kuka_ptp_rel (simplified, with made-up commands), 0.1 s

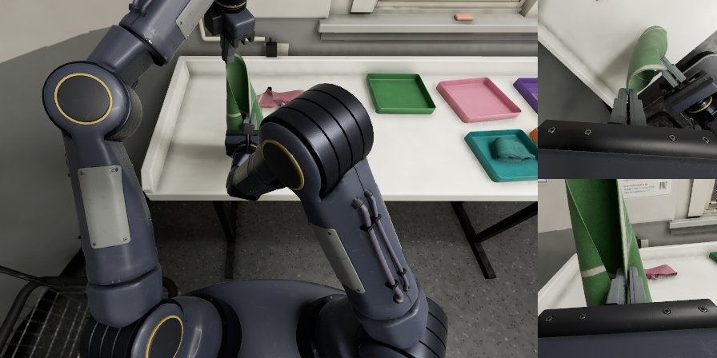R joints -55 57 -20 109 48 -63 -21, 568 51 266, 100 -1 -7, -1 -100 0, 5. L joints -11 50 52 40 -70 109 -21, 589 93 430, 21 16 -97, -76 -59 -26, 2. Torso joints 598. Base. Head 0 56. Camera 45 1 749, 56 0 -83, 0 -100 0

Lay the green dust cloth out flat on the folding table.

R: PTP_REL {A1 0.27, A2 0.66, A3 0.27, A4 0.28, A5 -0.09, A6 -0.25, A7 0.88}
R: GRIP(7.7)
L: GRIP(0.0)
